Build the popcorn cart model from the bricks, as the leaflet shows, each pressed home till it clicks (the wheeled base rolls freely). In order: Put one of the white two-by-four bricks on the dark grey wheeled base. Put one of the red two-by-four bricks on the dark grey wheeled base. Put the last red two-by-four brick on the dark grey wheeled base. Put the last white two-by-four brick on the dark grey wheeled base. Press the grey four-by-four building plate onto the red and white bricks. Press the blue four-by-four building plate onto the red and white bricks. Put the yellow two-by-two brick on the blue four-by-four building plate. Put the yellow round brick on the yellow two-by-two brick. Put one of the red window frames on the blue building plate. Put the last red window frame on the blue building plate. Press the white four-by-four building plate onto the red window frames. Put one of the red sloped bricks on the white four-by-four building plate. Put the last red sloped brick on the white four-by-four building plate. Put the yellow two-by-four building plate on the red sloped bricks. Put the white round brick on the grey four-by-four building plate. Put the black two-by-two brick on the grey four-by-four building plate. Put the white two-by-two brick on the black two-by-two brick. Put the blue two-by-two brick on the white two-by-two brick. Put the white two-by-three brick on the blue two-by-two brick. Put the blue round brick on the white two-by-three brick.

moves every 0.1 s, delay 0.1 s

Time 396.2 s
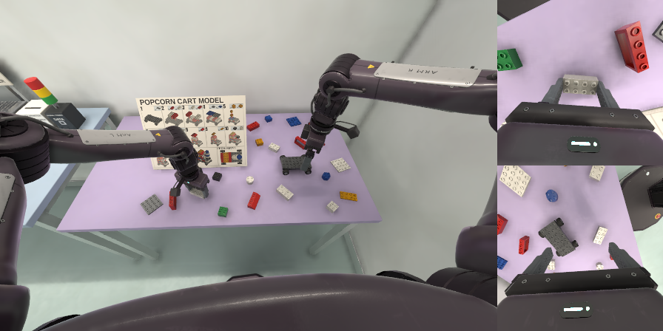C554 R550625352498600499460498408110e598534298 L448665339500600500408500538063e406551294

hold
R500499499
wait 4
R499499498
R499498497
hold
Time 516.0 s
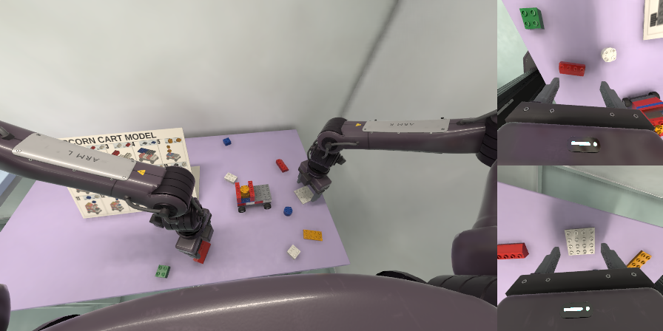C553 R554658337500600500543500410079e603548297 L462649286500600500525500597080e400539290

L497515495e496517499
R500500499 L499510498e498514500
L499505499
hold
hold
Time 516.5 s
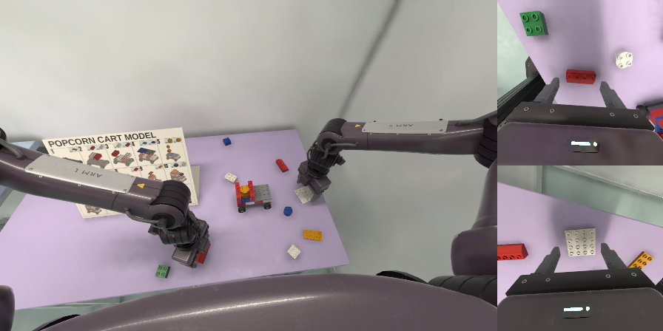C553 R554658337500600500543500410079e603549297 L459656283500600500529500596080e397548289

L500499499
hold
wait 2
L501500499
hold
hold
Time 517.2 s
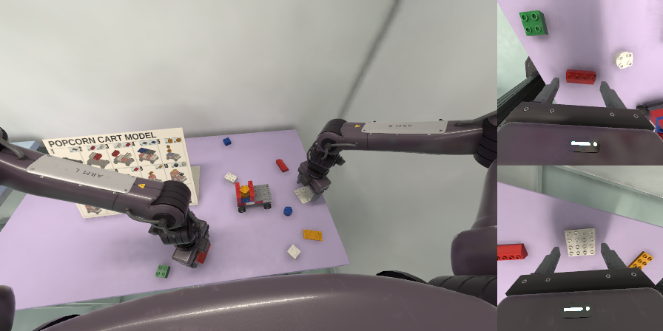C553 R554658337500600500543500410079e603549297 L460657283500600500529500596080e397548289

hold
R501507499
R502515498
R502516498
R501513499e496511504
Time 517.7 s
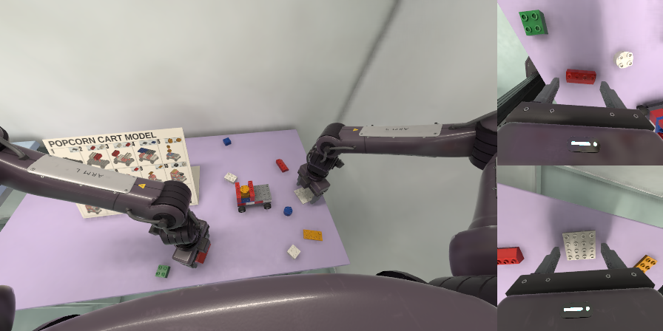C553 R555663336500600500543500410079e602550297 L460657283500600500529500596080e397548289

R500507499e497509503
R499501499500501500500
R499499499
R499499499500500500470
hold
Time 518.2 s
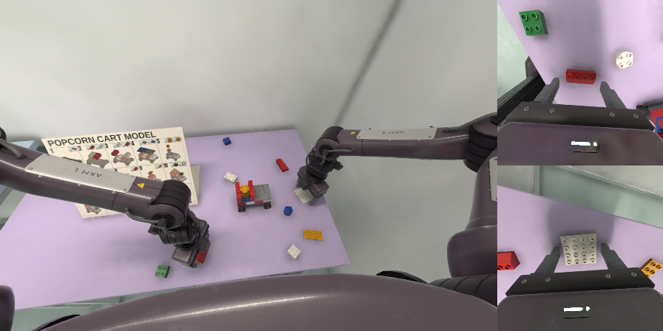C553 R555665336500600500542500409079e602552298 L460656283500600500529500596080e397547289

hold
R500499499
hold
hold
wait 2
R499487499
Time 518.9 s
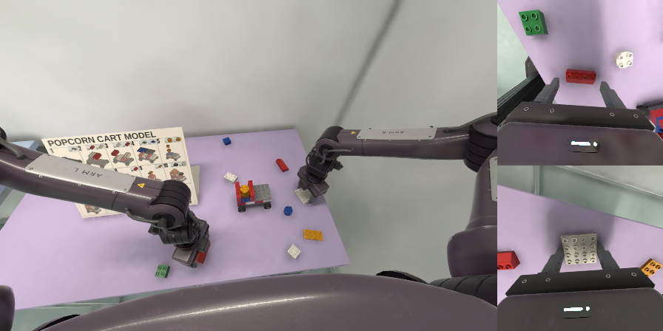C553 R555665336500600500542500409063e602552298 L460656283500600500529500596080e397547289

R496472499
R485460498500502500500
R471455495500504499500 L499499499
R455462494500506499500
R444473493499508500500e467490524
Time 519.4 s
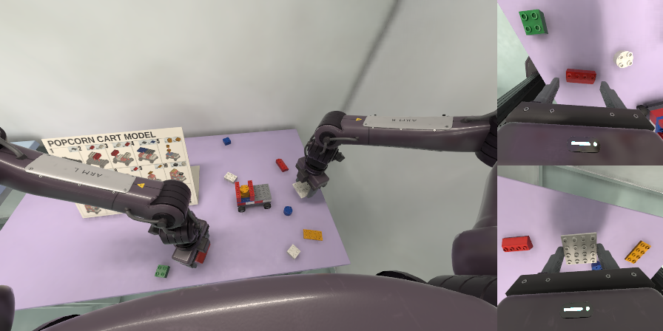C553 R548649336500600500539501408063e602547297 L460656283500600500529500596080e397547289

R439479493499509500500e461491526
R439480492500509500500e456488524
R440481492500508500500e452485521
R441481492500508500500e449483517
R447484493500508501500e451485512
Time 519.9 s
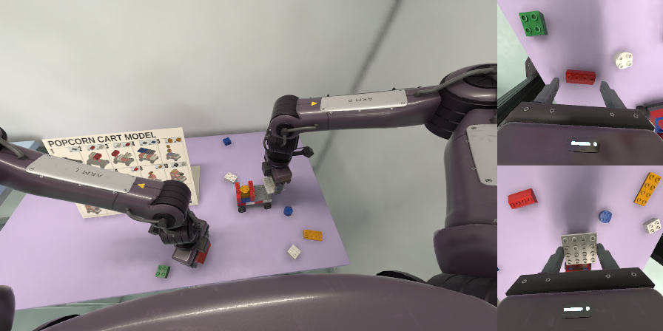C554 R517637332500600500524500403063e581540309 L460656283500600500529500596080e398547289

R455488494500507501500e459492508
R468498495500504501500
R481508496500502500500
R492511498
R498509500
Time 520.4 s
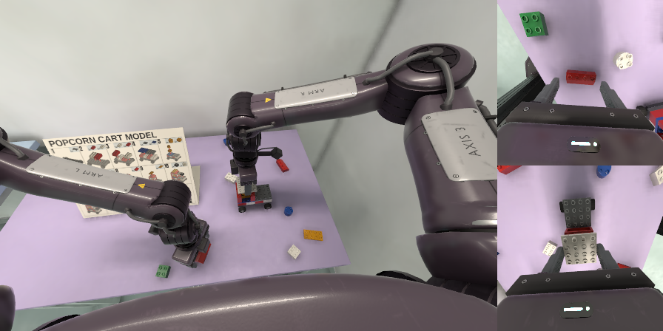C553 R496635330500600499514499401063e562538314 L460656283500600500529500596080e398548289

R501505499
hold
hold
hold
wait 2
R502499500
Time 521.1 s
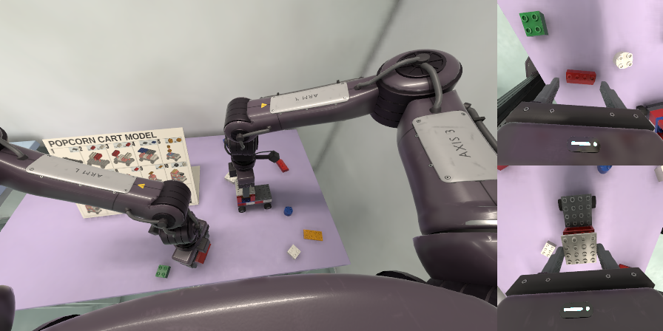C553 R495637330500600500514500401063e561539314 L460656283500600500529500596080e398548289

hold
hold
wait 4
R500503499500501500500
R500506499
R501506499
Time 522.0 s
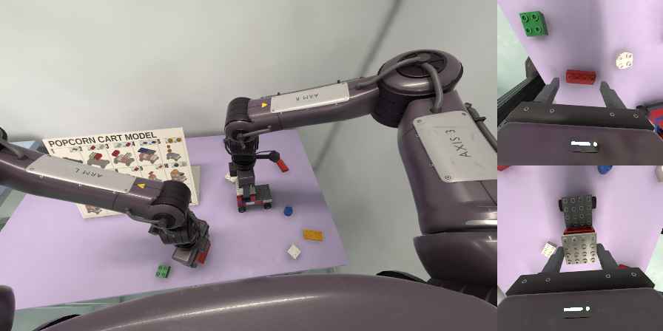C553 R495638330500600499514499401063e561540314 L460656283500600500529500596080e398548289

R501504499
R501503499
R501503499
R500504499
R501505498
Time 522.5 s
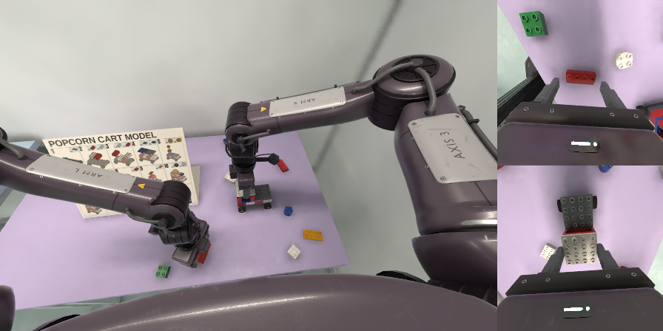C553 R495640330500600500513500401063e561541315 L460656283500600500529500596080e398548289

hold
hold
hold
hold
hold
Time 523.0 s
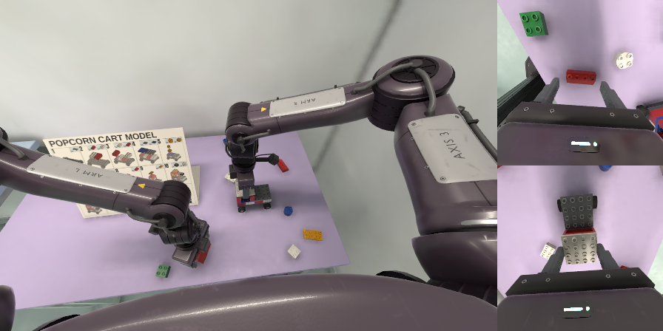C553 R495640330500600500513500401063e561541315 L460657283500600500529500596080e398548289

hold
R502503499
R502501499
R501499498
R501497498
R500496499
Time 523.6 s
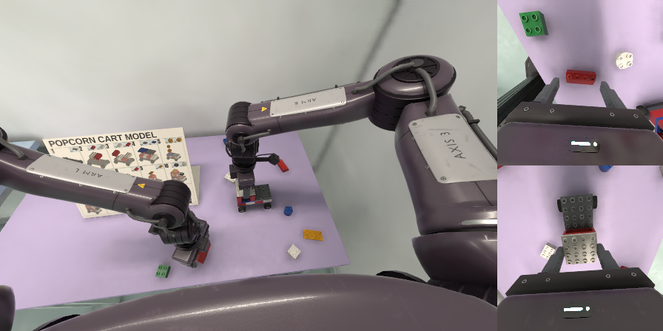C553 R495640330500600500513500401063e561541315 L460656283500600500529500596080e398548289

hold
hold
hold
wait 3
R501500498
R501501498
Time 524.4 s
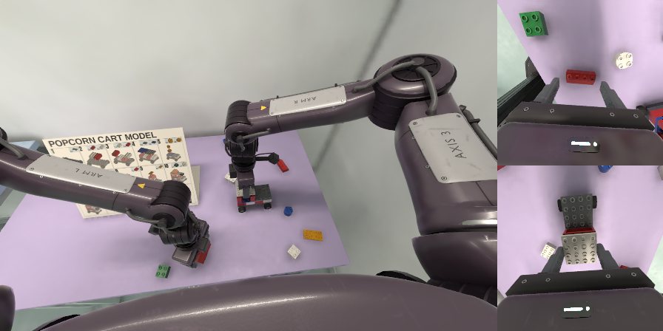C553 R495639330500600499513499401063e561541314 L460656283500600500529500596080e398548289

R501502499
R501503499
R500504499
R500505499
hold
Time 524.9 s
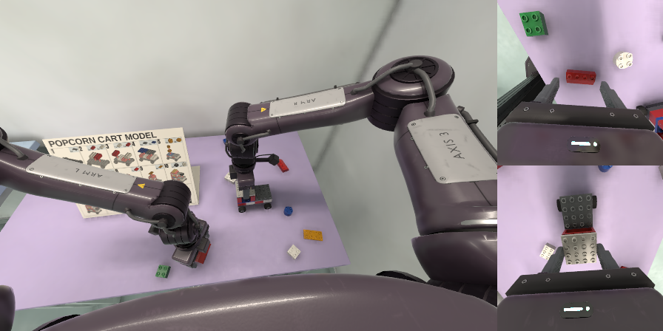C553 R495641330500600500513500401063e561542315 L460656283500600500529500596080e398548289

hold
hold
hold
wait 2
R502502499
R502500499500500499512
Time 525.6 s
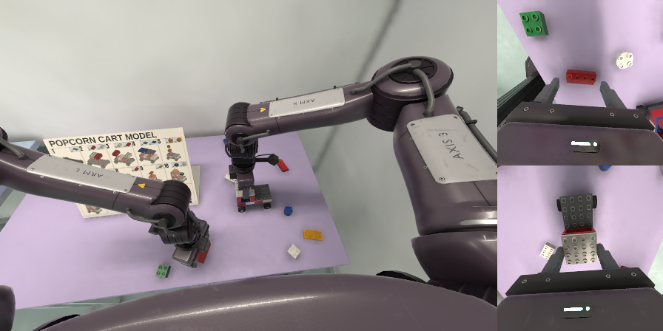C553 R495641330500600500513500401063e561542315 L460656283500600500529500596080e398548289

hold
hold
R501500499500500500500
hold
hold
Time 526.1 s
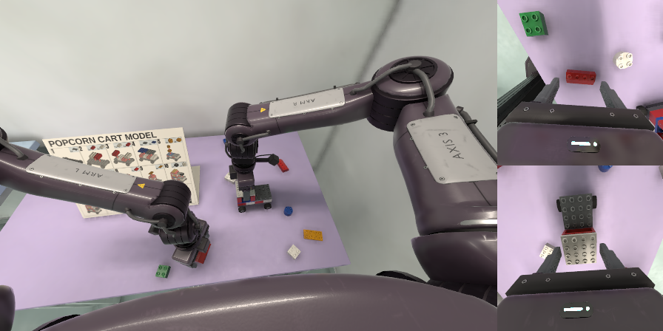C553 R495641330500600500513499401075e561542315 L460656283500600500529500596080e398548289

R500498499
R500492499
R500487499
R501490499
R501496499
hold
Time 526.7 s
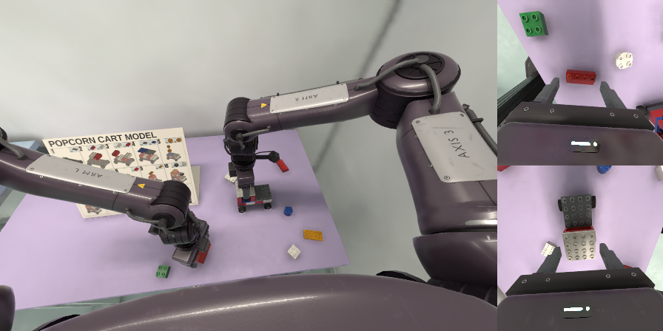C553 R495637330500600499513499401075e561540314 L460656283500600500529500596080e398548289

R500499499501500500469
hold
hold
hold
hold
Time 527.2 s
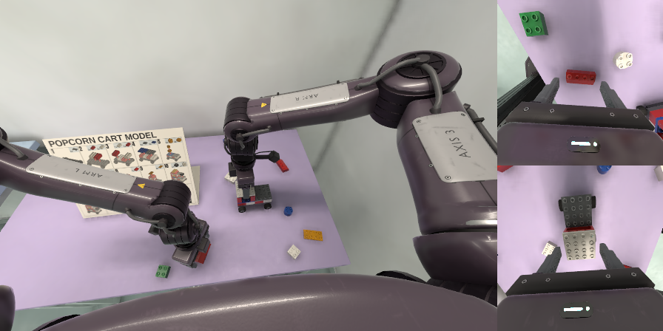C553 R495637330500600500513500401073e561540314 L460656283500600500529500596080e398548289

hold
hold
hold
R501500499
R501503499e498499500
R501505499
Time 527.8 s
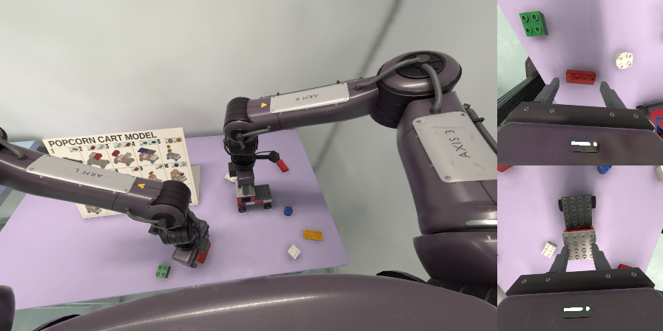C553 R495637330500600500513500401044e561540314 L460656283500600500529500596080e398548289

R500506499
R500507499
R501508499
R502509500
R503510500
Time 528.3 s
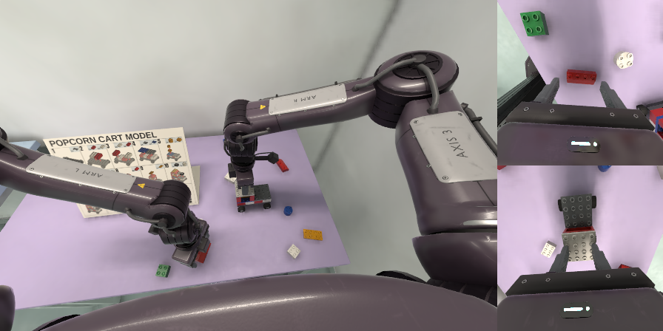C553 R494638330500600501513501401044e560540315 L460656283500600500529500596080e398548290

R503511500
R503513500
R503514500
R503514500
R503513499500500500500
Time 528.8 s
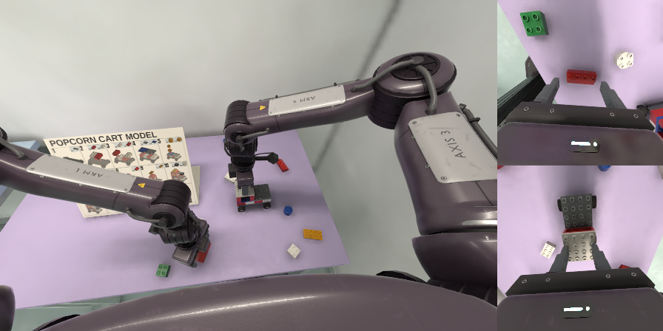C553 R494639331500600500513500401044e560540316 L460656284500600500529500596080e398548290

hold
hold
R503509499
R503505499
R502500499
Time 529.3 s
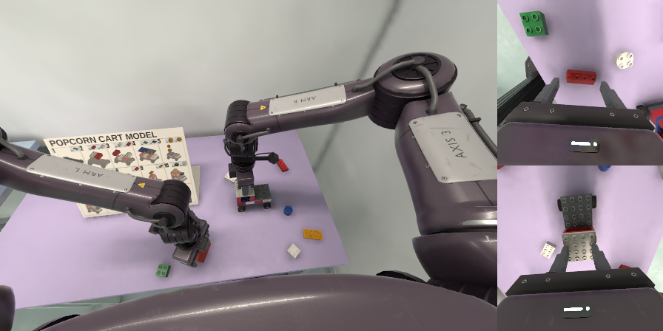C553 R494639330500600500513500401044e561540315 L460656283500600500529500596080e398548290

R502496499
R501495499
hold
hold
hold
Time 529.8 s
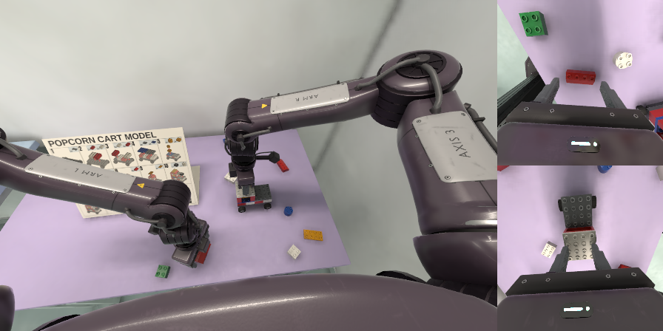C553 R495638330500600500513500401044e561540314 L460656283500600500529500596080e398547289

R503489502
R507481506500499500536
R519487518500496500500
R531500530500494500500
R538511538500493500500e515499497
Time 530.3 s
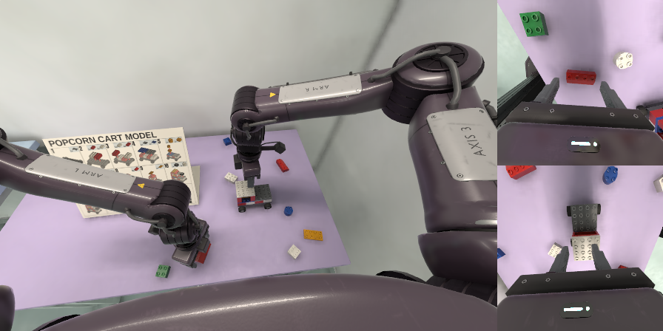C553 R501633336500600500517500402044e565537314 L460656283500600500529500596080e398547289

R539517539500492500500e512503498
R539518540500492500500e508508500
R539519539500492500500e504510501
R538519538501492500500
R536518537501493500500
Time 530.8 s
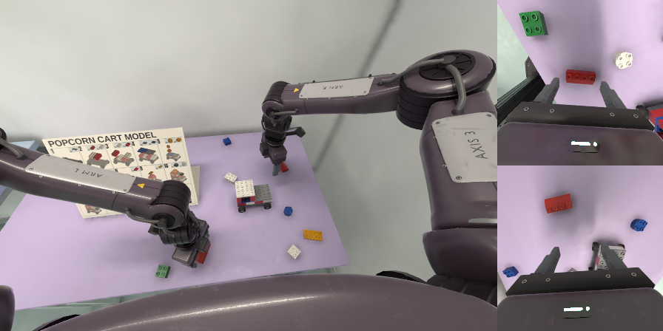C553 R522642358500600499532499405080e571539312 L460656283500600500529500596080e398547289

R532516533501494500500e495518503
R526516526501495500500e493521503
R518518516500496500500
R509518508
R503514503
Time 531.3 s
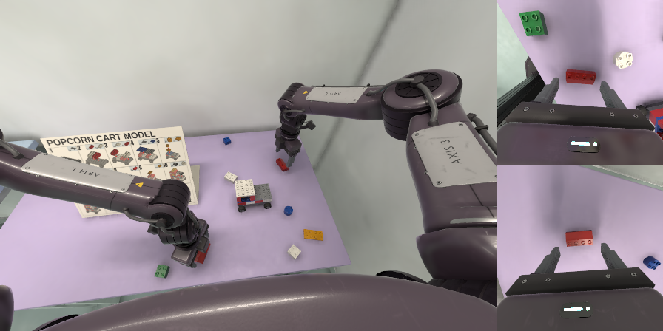C554 R536651372500600499541499409080e569546313 L460655283500600500529500596080e397547288

R500509500
R500504499
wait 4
R500499498
hold
R499499498
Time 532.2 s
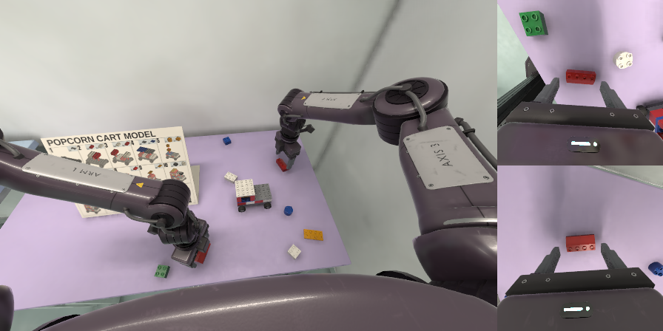C554 R536655373500600500541500409080e568550314 L460655283500600500529500596080e397547288

hold
hold
hold
R501508498
R502517498
R502519499
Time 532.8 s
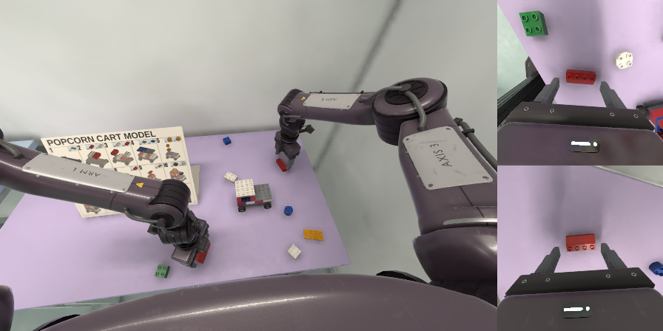C553 R536656372500600500541500409080e568551314 L460655283500600500529500596080e397547288

R501516499
R499509499
R500502498
hold
R501499499501501500470
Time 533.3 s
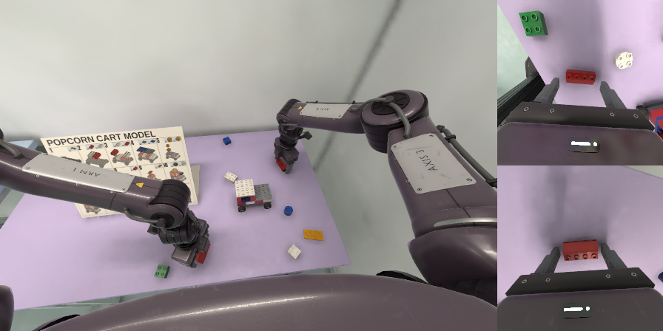C554 R536664372500600500541500409080e566555314 L460655283500600500529500596080e397547288

R500499499
hold
hold
hold
hold
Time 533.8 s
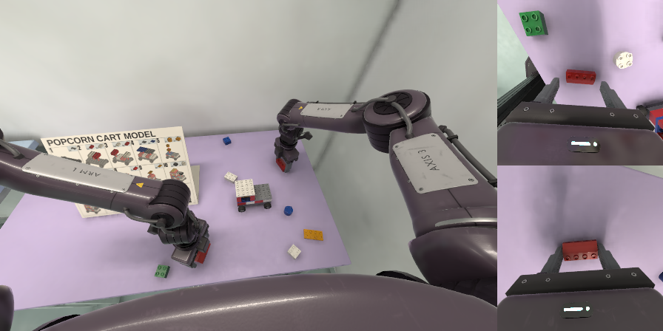C554 R536663372500600500540500408063e566555314 L460655283500600500529500596080e397547288

hold
hold
R500487498e502499501
R498473496e507492500
R491461488500502500500e511480498
R482456478499504500500e512476498
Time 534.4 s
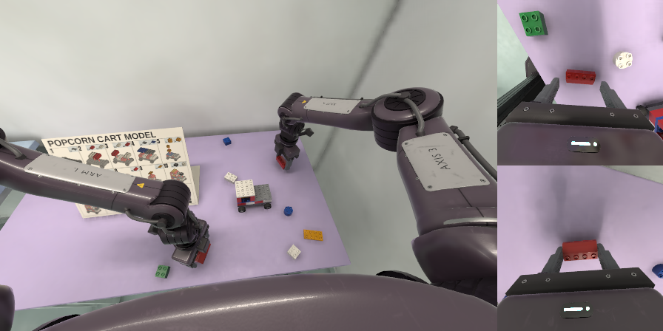C554 R535657371500600501540501408063e569554313 L460656282500600500529500596080e397548288

R473461467499506499500e508481497
R466469460500507500500e502483498
R462477455500508500500e498487499
R462478455499509500500e495489500
R462479456499508500500e489487501
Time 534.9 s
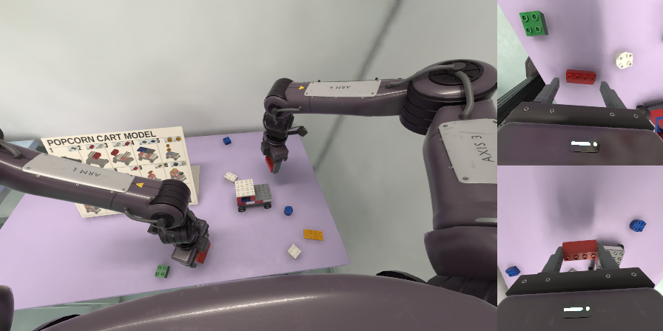C553 R518638352500600501528501404063e575542312 L460655283500600500529500596080e397547289

R463479458500508500500e482481501
R467483461499507500500e482483501
R472488467499506500500
R481498476500504500500
R489508485500503500500
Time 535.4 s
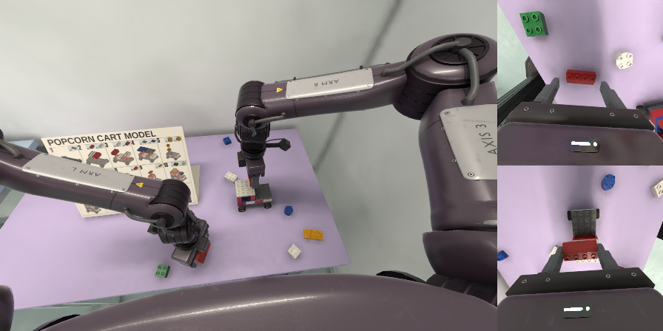C553 R500629333500600501515501401063e567534312 L460655283500600500529500596080e398547289

R495511493
R499509498
hold
R501501499
hold
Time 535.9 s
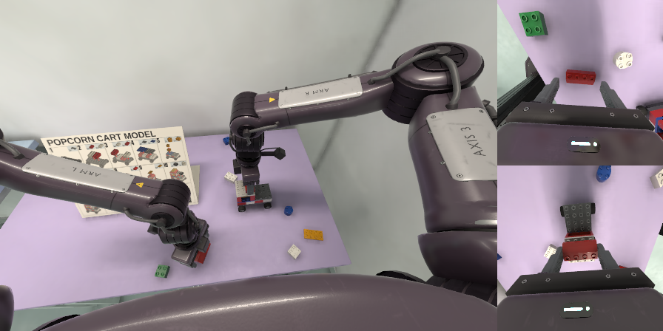C553 R498634330500600501513500401063e565537313 L460655283500600500529500596080e397547288

hold
hold
hold
R501500499
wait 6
R501502499e498500502
R501505500e497500502
R500506500
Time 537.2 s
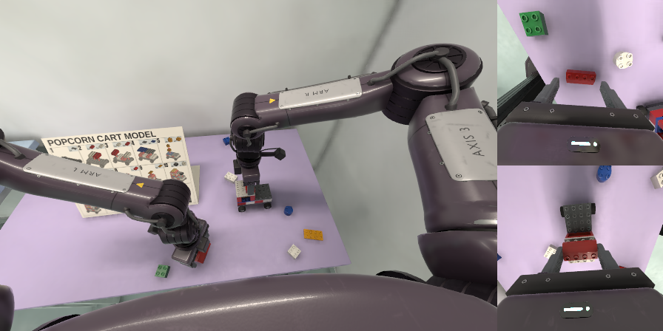C554 R499636330500600500513500401063e565538314 L460656283500600500529500596080e398547289

R500505499
R500503499
R501503499
R501504499
R501507499
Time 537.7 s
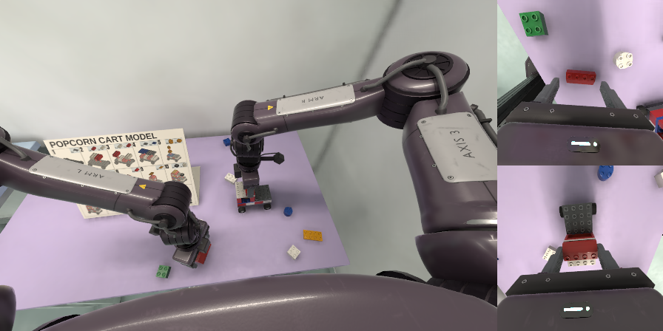C553 R498639330500600500513500401063e564540314 L460657283500600500529500596080e398548289

R501510499
R502513499
R502513499
hold
hold
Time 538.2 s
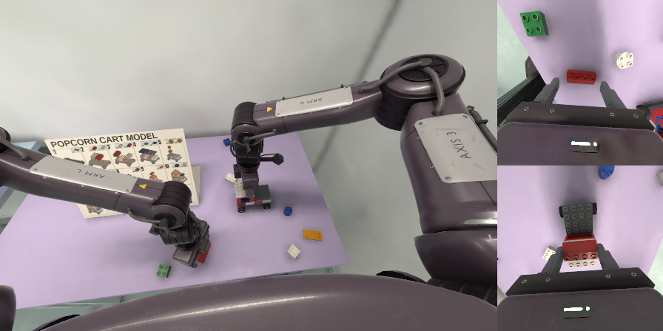C553 R498640331500600501513501401063e564541315 L460658283500600500529500596080e398548290

hold
hold
R503506499 L501508501
R503501499500500500512 L501517501
R502500499 L501519500e499519500
